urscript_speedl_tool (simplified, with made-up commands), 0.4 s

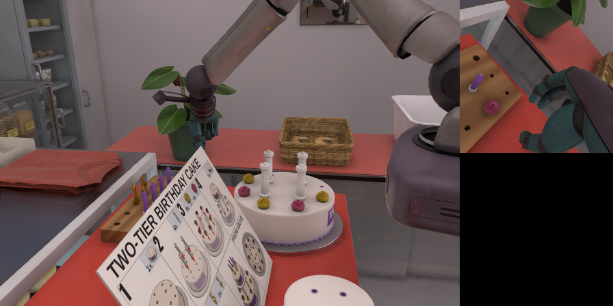R -91 375 1041, 1 100 0, -8 0 100, 40, tips 15 19 124, 24 74 126, 6 74 125, -10 40 66, -21 39 59. Base. Camera 539, -1 35 94, 100 2 0

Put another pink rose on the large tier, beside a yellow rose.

speedl(in_tool([0.054, 0.039, 0.049, 0.01, 0.00, -0.11]), a=5)
rq_move(149)
set_thumb([0.000, 0.000, 0.000])
set_index([0.000, 0.000, 0.000])
set_middle([0.000, 0.000, 0.000])
set_ring([0.000, 0.000, 0.000])
set_little([0.000, 0.000, 0.000])
set_base([0.000, 0.000, 0.000])
